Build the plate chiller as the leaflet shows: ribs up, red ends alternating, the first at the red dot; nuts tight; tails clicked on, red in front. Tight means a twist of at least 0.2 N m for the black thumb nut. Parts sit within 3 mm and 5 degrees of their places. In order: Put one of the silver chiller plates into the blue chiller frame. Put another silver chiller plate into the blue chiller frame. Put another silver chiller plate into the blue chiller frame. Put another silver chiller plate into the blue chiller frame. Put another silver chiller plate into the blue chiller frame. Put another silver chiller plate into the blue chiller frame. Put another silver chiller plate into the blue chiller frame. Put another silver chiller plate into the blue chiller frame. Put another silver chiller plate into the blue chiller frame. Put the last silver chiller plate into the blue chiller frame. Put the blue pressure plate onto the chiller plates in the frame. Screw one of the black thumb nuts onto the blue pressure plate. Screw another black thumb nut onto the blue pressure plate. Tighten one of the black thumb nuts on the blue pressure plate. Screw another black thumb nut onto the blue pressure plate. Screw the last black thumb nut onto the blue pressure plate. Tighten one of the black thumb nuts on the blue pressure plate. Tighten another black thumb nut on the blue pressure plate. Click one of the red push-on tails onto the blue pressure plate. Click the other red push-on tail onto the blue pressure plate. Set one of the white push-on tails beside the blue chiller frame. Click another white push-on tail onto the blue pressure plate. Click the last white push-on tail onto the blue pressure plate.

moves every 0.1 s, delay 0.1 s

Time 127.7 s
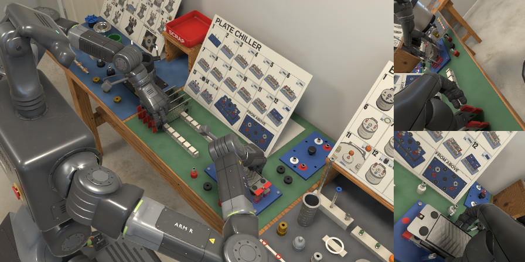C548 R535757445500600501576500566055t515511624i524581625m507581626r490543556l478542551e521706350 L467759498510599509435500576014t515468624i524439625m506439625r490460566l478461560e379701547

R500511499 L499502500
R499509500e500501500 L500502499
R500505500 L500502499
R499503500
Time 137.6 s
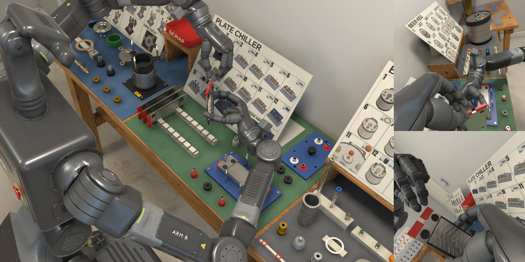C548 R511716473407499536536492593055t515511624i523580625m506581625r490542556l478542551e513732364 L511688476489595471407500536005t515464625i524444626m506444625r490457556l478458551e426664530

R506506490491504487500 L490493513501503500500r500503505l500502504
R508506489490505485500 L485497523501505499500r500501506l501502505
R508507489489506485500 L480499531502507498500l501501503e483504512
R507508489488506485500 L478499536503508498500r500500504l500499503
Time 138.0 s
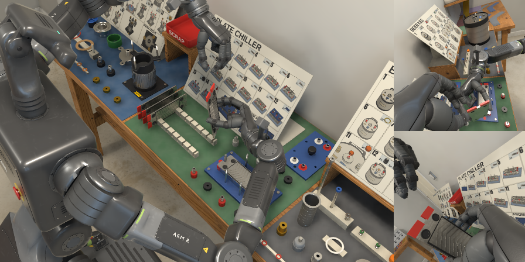C548 R515721469411521541541498591055t514511624i523580625m506581625r490542556l478542551e516724356 L507685483488596473409501541013t515467624i524439625m506439625r490460562l478460556e421665533

R506508489488506485500e507474482 L476498537503509498500l500500502
R507508488489506485500 L476500538502509498500r500500502
R508508488489505484500 L476501538502509498500r500500502
R507508489488505484500 L478506537503509499500l501500501
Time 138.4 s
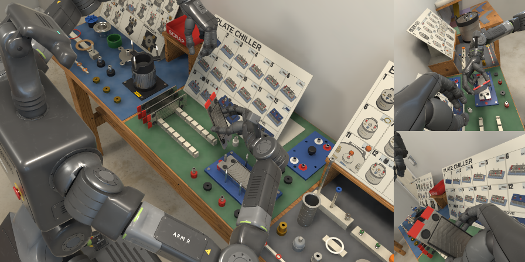C548 R518726464422546543549503587055t514511624i523580625m506581625r490542556l478542551e518714349 L498686498489597478415502552014t515467625i524439625m506439625r490460565l478460558e413669539

R506508489488505485500 L481513535503510499500l501500501e486510508
R506508489489506485500 L485522531503509499500e489511507
R507508489489506485500 L489531525502507499500l500501501e490517507
R508507489488506484500 L493537518502506499500e491521506
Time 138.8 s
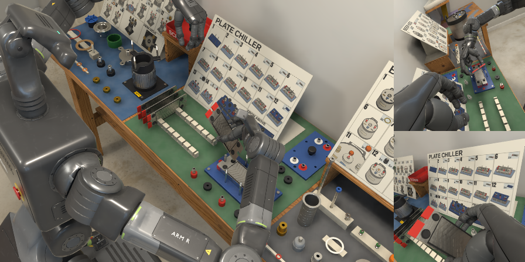C548 R522731460438568539557505582055t514511624i523580625m506581625r490542556l478542551e519707345 L491693513488598484422501563014t515467625i524439625m506439625r490460566l479460559e407674542

R507508489488505485500 L496541514502505499500e494521505
R507508489488505485500 L498541513502505499500e497520503
R507509490489505485500 L499540513501505499500e498519502
R507508490489506484500 L499539513501504499500
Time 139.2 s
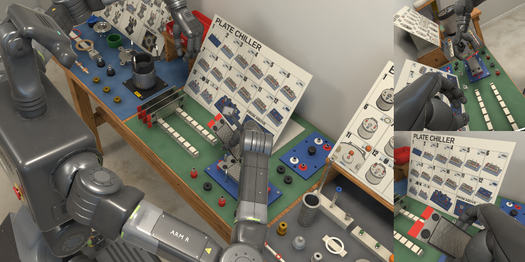C548 R526735455457585530564506576055t515511624i523580625m506581625r490542556l478542551e520703344 L490710519488598487427501569014t515467625i524439625m506439625r490460566l478461560e406682544

R506511490488506484500 L498542513502504499500
R507509491488506484500 L498540512502504499500
R506510491488505485500 L498540510501504499500
R506510491489505486500 L498540509501504499500
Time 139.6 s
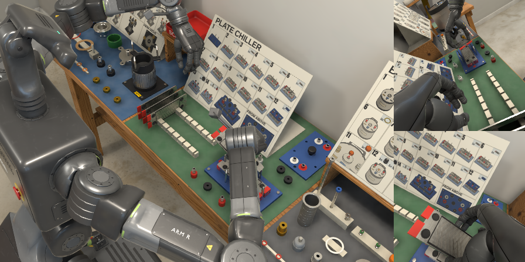C548 R531741451480596517572503570055t515511624i523580625m506581625r490542556l478542551e521703347 L490727524489599489431500573014t515467625i524439625m506439625r490460566l478461560e405691544

R505510492490505487500 L499540507501503499500e501516498
R505512493491504488500 L499538506501502499500
R503516495493503491500 L499533503
R501519496496502495500 L499526501
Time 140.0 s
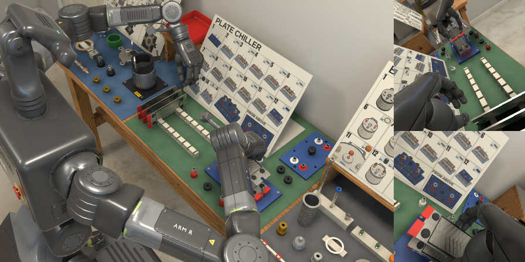C548 R534746447498600504576499565055t515511624i523580625m506581625r490542556l478542551e522705350 L490744527489599490434500575014t515467625i524439625m506439625r490460566l478461560e405698543

R500517498498501498500 L499517500
R499511499 L499509500
R499506500 L499505500
R499503500
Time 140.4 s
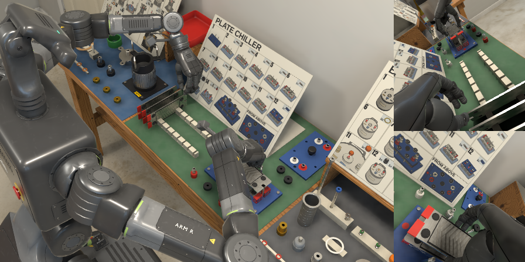C548 R534753446501600502577498564055t515511624i523580625m506581625r490542556l478542551e521707350 L490751528489599491434500575014t515467625i524439625m506439625r490460566l478461560e405701543

hold
hold
hold
hold
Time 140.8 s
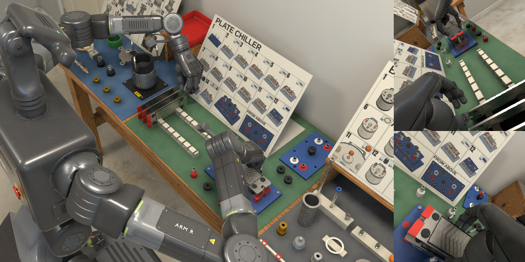C548 R534754446501600502577498564055t515511624i523580625m506581625r490542556l478542551e521708350 L490751528489599491434500575014t515467625i524439625m506439625r490460566l478461560e405701543

R499497500
R500497500
R500497500
hold
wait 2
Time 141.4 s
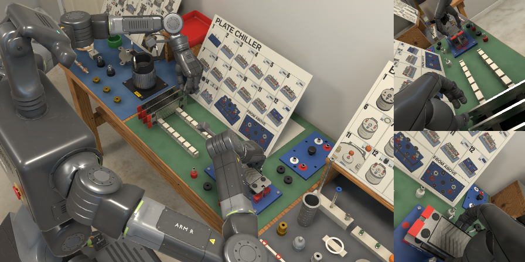C548 R535753446501600502577498564055t515511624i523580625m506581625r490542556l478542551e521707350 L490751528489599491434500575014t515467625i524439625m506439625r490460566l478461560e405701543

R498498500497500497500 L498502499500501500500
R498498500495500496500 L498504499
R498498500496500497500 L499505499
R499500500 L499505499
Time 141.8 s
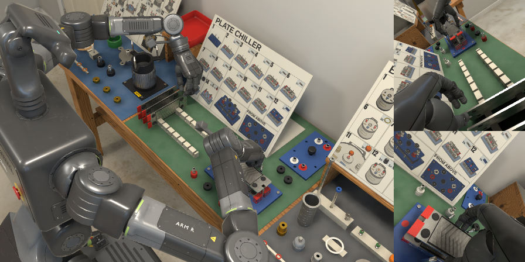C548 R534753446504600497577499564055t515511624i523580625m506581625r490542556l478542551e522708353 L490753527489599491435500576014t515467625i524439625m506439625r490460566l478461560e406701542

R500501500 L499505498
R500501500 L498505498
R499500499 L498505499
R498500499 L498505500
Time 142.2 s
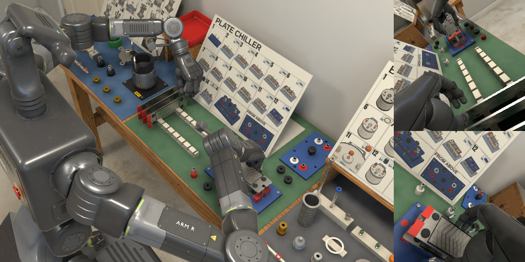C548 R535754446505600497577499564055t515511624i523580625m506581625r490542556l478542551e522708353 L490755527489599491435500576014t515467625i524439625m506439625r490460566l478461560e405703542

R498500499 L499504499
R499501500 L499504499
R499502499 L498505499
R499503499 L498505499
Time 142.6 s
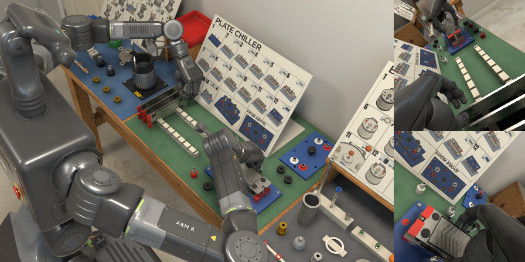C548 R535756446504600497577499564055t515511624i523580625m506581625r490542556l478542551e522709353 L489758527489599491435500576014t515467625i524439625m506439625r490460566l478461560e405704542

R499505499 L499504499
R498509499e500500500 L499503499
R498510500 L499502500
R499508500 L498502500
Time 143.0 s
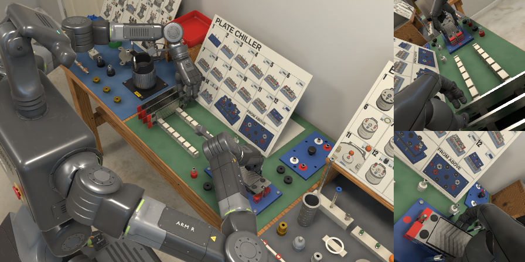C548 R534759446505600497577498564055t515511624i523581625m506581625r490542556l478542551e521709353 L489759527489599491435500576013t515467624i524439625m506439625r490460566l478461560e405705542

R499506500
R499502500 L499501499
Lt500501500e502497500
hold
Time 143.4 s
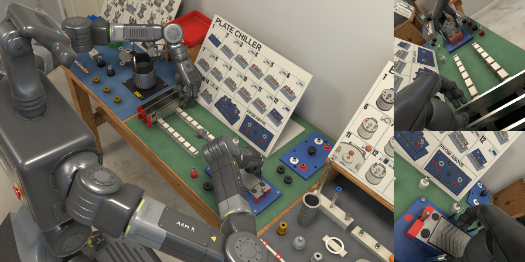C548 R534761446505600497577499564055t515511624i523581625m506581626r490542556l478542551e521710353 L489760526489599491435500576013t515467624i524439625m506439625r490460566l478461560e405705542

hold
Lt500501500
Rt500508500i500495500m500496499r500501500 Lt500498500i500503500m500503500
Rt500503500i500498500m500498500 L498499501t500495500i500505500m500505500
Rt500499500i500501500m500501500r500499500 L497499502i500505500
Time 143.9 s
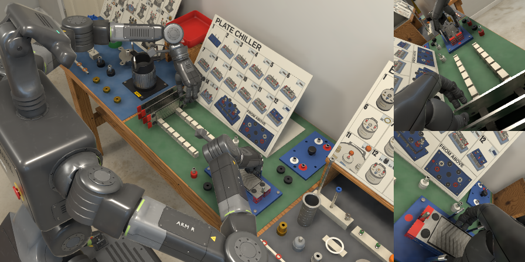C548 R534761446504600497577499564056t515511624i523581625m506581626r490543556l478542551e521710353 L489760527489599491435500576010t515466624i524441626m506441625r490460566l478461560e405704542

Rt500499500i500501500r500499500 Lt500495500i500506500m500505500
R499496499t500498500i500502500m500502500 Lt500496500i500506500m500505500
R499486499t500498500i500503500m500503500 Lt500496500i500506500m500505500
R500474499t500495500i500506500m500506500r500500501l500499501 Lt500497499i499502499m500501499
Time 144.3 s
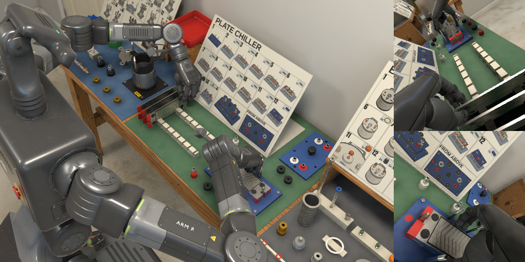C548 R534759446504600497577499564060t515509624i523583625m506583626r490542556l478542551e521709353 L489760527489599491435500576001t515463625i525446626m506446626r490460566l478461560e405704542

R499463501503499504500t500492500i500510500m500510500r500498503 Lt501491497i498503498m500502498r500500498l500499498
R497460503506498508500r500499506l501498505 Lt501486495i498504497m500504497r500500497l501500497
R497468506508497512500l501499504 Li498506497l501499497
R497481508509497514500r500500503l501499506 L499497499t501487495i499508497m499506497r500500497l501499497
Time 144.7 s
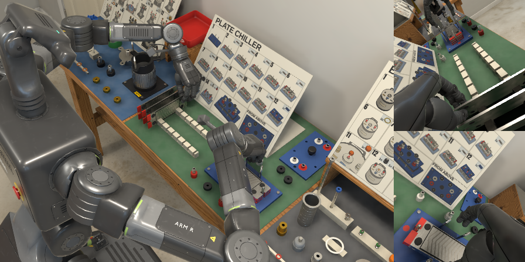C548 R533745448495600504575501566077t515501625i524592625m506593626r490540561l478540555e522704351 L489760527489599491435500576000t515460624i524446625m507446625r490460564l479461557e405704542

R497487509511497516500r500500502 L498487498r500500497
R497487509511497516500r500500502l500499504 L496475497501500500500l500500498
R497487509511497515500r500500502l500500502 L493465495502500498500r500500497l500500498
R497488509511497515500r500500502l500500501 L490462493503500497500
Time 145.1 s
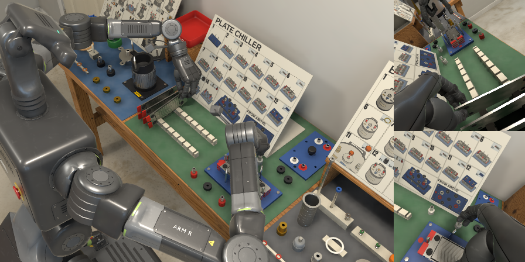C548 R532740452472594518571508570078t515500624i524593625m506593626r490540564l478539559e521704348 L488752526490599492435499576000t515461624i525446625m506446625r490460561l479460555e402701544

R497489509511497515500r500500502 L487458490504500495500r500499497l500499498e480481508
R497490510511497515500r500500502 L484457487505500494500e477479508
R496489510510497515500 L481458485506500493500m500505498r500499498l500499498e475481507
R496489509510497516500 L479459483506500492500e473482506
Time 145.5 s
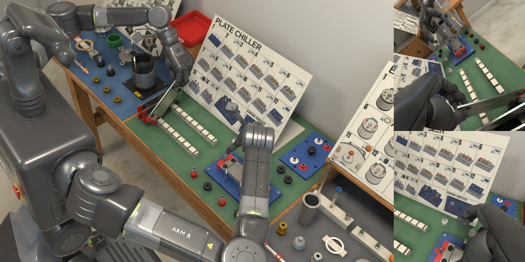C548 R530735457452582530566512574078t515500624i524593625m506593626r490540566l478539559e521705348 L482736521499600500435499576000t515461624i525446625m506446625r490459558l478459553e393693547

R496488509511497516500 L479456483507500492500r500499498l500499498
R497489509511497515500e500507504 L482455483507500492500
R497490509511497515500 L496456478507497492500
R497490509511497515500 L512460471506493493500t502487496r499499499
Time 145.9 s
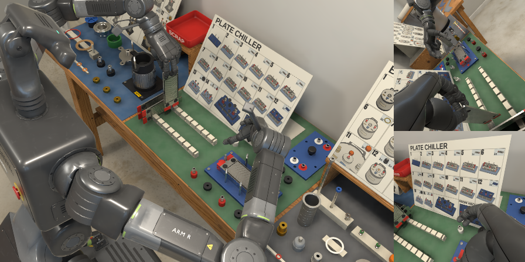C548 R528730461434564538560514579078t515500624i524593625m506593626r490540566l478539559e521708349 L476718514511599510434499575000t515461624i525447625m506446625r490458556l478458551e384685548

R497490509511497516500 L527467463505489495500
R497490509511497515500 L534474459504487497500e543475491
R496490509510497515500 L536479457503487498500e547474487
R495490509510497515500 L536479458503487497500e548472482
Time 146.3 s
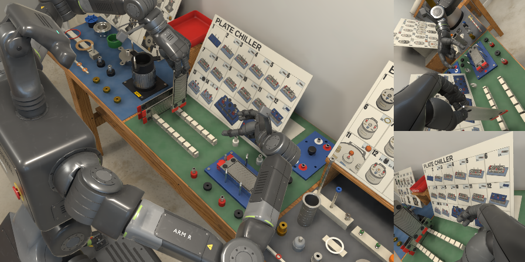C548 R527726465420542543553514584078t515500624i524593625m506593626r490540566l478539559e520715353 L489707499513597519422499563000t515461624i525447625m506445625r490458556l478458551e400676545

R495489510511497516500 L535479458503486497500
R495490510511497515500 L534480460503486497500
R495490511511497515500 L532481464503488497500
R493490511510497515500 L527483469503490497500
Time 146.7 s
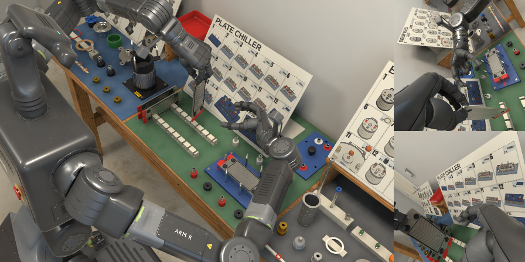C548 R525721470412517544546511588078t515500624i524593625m506593626r490540566l478539559e518722359 L504699483512596525412499547000t515461624i525447625m506445625r490458556l478458551e420665534

R489491513509497514500 L519487478502492498500
R486492513508497512500 L511491487501495498500
R483494512506498508500e495509509 L504495494
R485496509e497504503 L500496498501499499500
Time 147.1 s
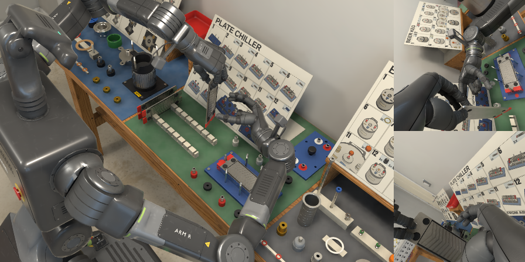C548 R520717474409496541541509591078t515500624i524593625m506593626r490540566l478539559e516729365 L510696476512595528408500540000t515461624i525447625m506445625r490458556l478458551e427661527

R489497505 L499497499
R493500502 Lt503487495i498506498m499507497r500499500
hold
hold
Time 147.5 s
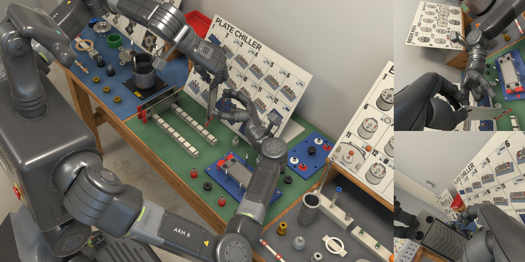C548 R518717476409496541541508591078t515500624i524593625m506593626r490540566l478539559e516729365 L511696476512595529408500539000t515461624i524447625m506446625r490457556l478458551e428661527

R498498500500500500500
hold
Rt500503500i500497500m500498500
R495499502501500500500t500505500i500495500m500495500
